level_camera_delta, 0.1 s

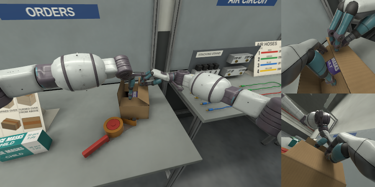R 15 387 596, -81 59 2, -59 -81 1, 0, tips 21 57 151, 32 66 154, 6 61 153. L -62 432 590, 0 100 2, -1 2 -100, 119, tips 20 12 152, 29 -129 154, 5 -129 153. Base. Head 0 38. Camera 566, 0 61 79, 100 0 0

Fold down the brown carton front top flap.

R490511501500500490500t504523489i498484493m501494497 L500507500497500500499t501501500i500499500m500500502 B500500500 E501500
